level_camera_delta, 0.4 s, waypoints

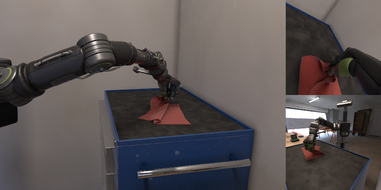R 107 272 1038, 7 99 8, 64 -11 76, 0, tips 16 44 113, 25 56 111, 7 56 115, -11 51 111, -28 62 99. Camera 428, 0 25 97, 100 0 0

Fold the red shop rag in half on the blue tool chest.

R522517508507505494500t502513496i499494498m500495498r500501500l500500500
